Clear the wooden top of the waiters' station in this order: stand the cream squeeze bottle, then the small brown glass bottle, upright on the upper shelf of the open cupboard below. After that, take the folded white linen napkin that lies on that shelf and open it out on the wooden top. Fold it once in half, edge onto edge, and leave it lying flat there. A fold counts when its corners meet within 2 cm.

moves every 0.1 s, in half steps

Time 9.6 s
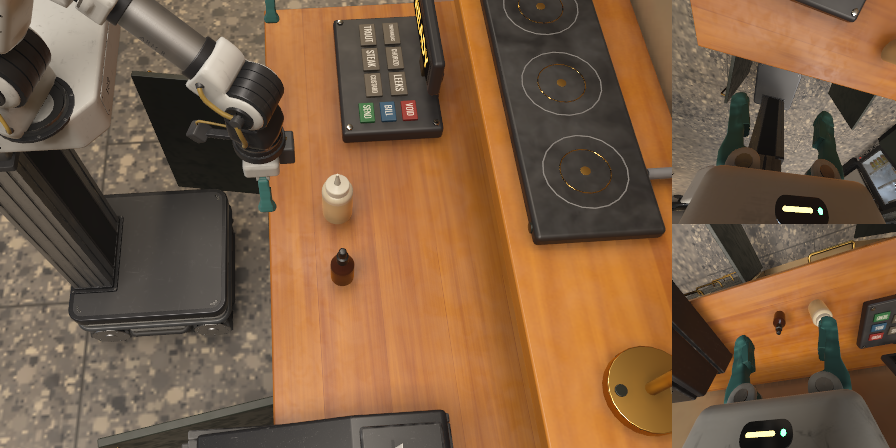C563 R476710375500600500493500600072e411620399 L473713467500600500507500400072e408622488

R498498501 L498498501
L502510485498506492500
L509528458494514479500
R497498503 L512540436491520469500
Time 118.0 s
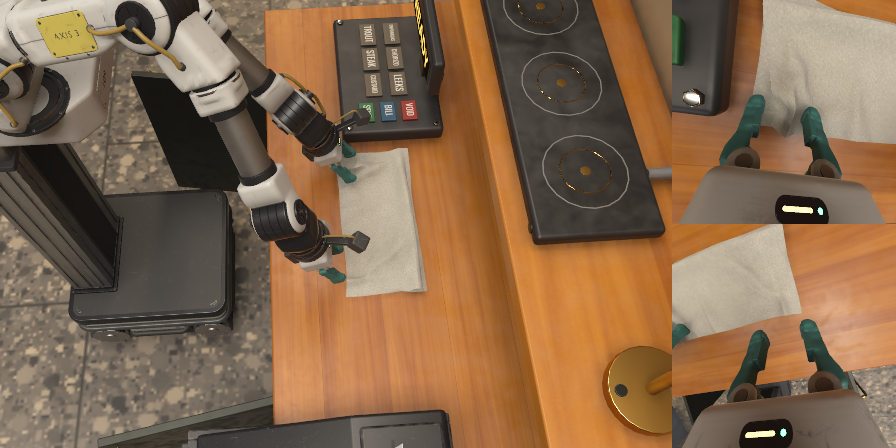C563 R502754361541591503506500400035e445650401 L508775422549587500500500400042e427682451

L495468504
L484438501
L469422501
L452424499
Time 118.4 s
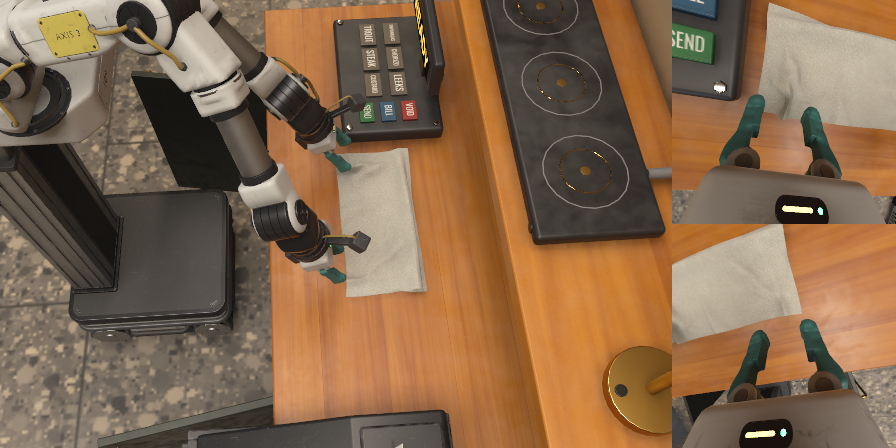C563 R502754361541591503506500400035e445650401 L505763422549587500500500400042e425670449

L444440500
L460466499
L482486501
hold
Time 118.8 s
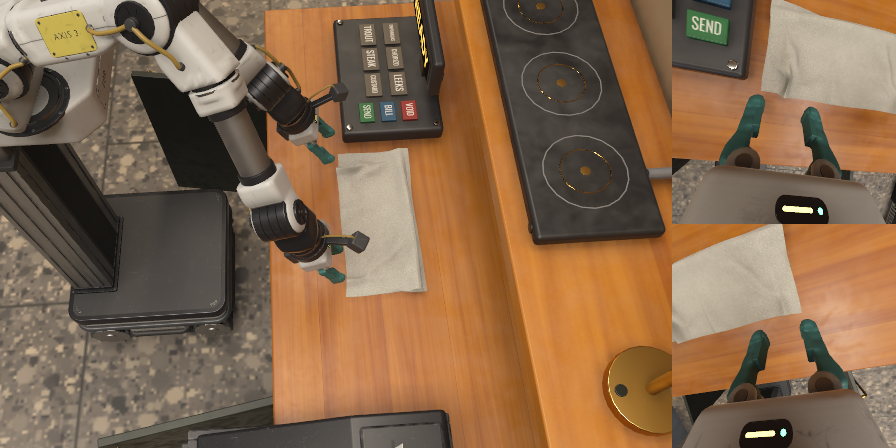C563 R502754361541591503506500400035e445650401 L498757421549587500500500400042e419659446

L499498502
hold
L508516500500500500483
L526548497501498502500
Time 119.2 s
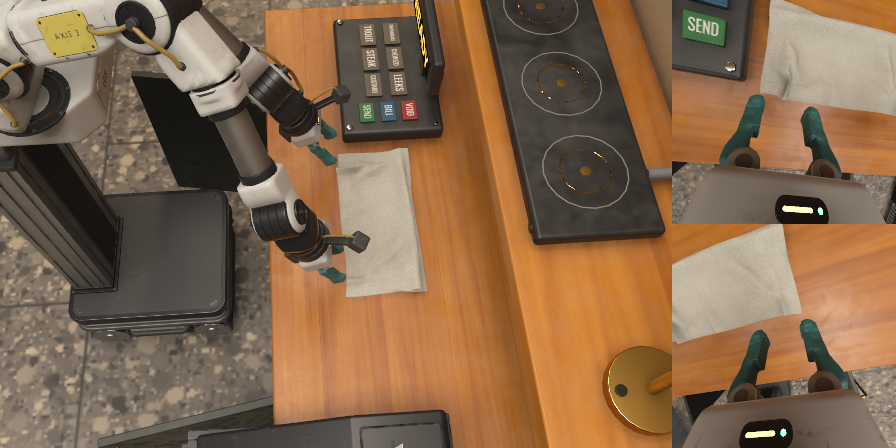C563 R502754361541591503506500400035e445650401 L500760421549587500500500400042e420661446

L535568498499498504500
L527564500499498502500
L515550502
L505538503
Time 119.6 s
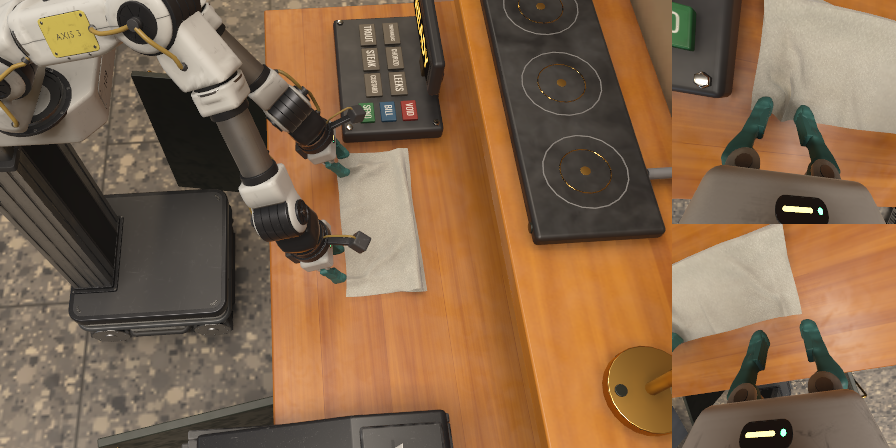C563 R502754361541591503506500400035e445650401 L505772420547588501501500400025e426676449

L500526500499500498492
L499514498
L499502496499500498495
L499498496498500501500
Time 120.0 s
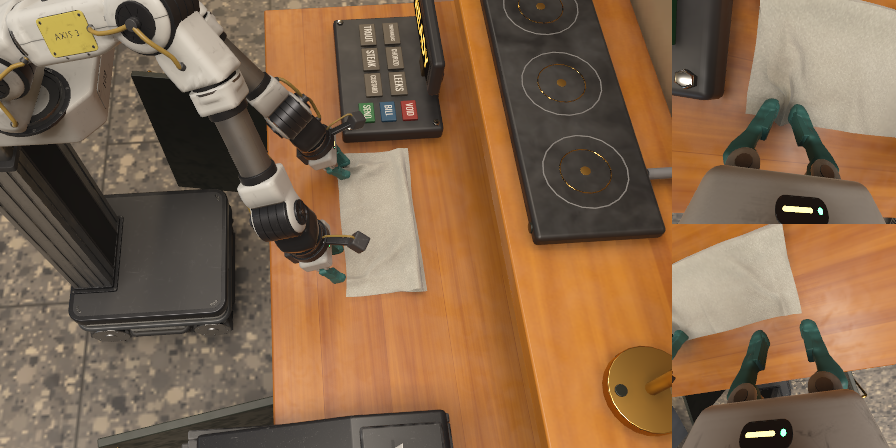C563 R502754361541591503506500400035e445650401 L506775420548588501501500400012e426681449

L497498497498500501494
L498498494500500500494
L498496494499500498495
L497496497500500500500
